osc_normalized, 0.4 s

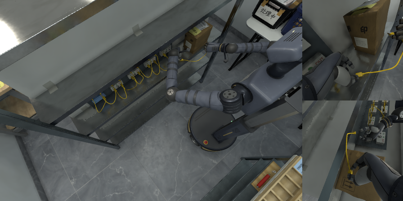R 545 -153 956, 74 -35 -57, 42 91 0, 3, tips 15 34 124, 16 58 125, 7 45 63, -11 43 56, -22 42 51. L 609 74 944, -17 -28 -95, -85 53 0, 13, tips 15 -27 125, 15 -67 125, 6 -43 71, -10 -41 64, -21 -39 58. Base. Camera 43 673 2026, 34 -15 -93, -57 -81 -8

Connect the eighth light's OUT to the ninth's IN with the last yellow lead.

[0.000, 0.000, 0.000, 0.000, 0.000, 0.000, 1.00, 0.000, 0.000, 0.000, 0.000, 0.000, 0.000, 0.000, 0.000, 0.000, 0.000, 0.000, 0.000, 0.000, 0.000, 0.000, -0.003, -0.010, -0.008, 0.381, -0.234, 0.006, 0.73, 0.000, 0.000, 0.000, 0.000, 0.000, 0.000, 0.001, 0.001, 0.010, 0.000, 0.006, 0.010, 0.000, 0.000, 0.000, 0.000, 0.000, 0.000]
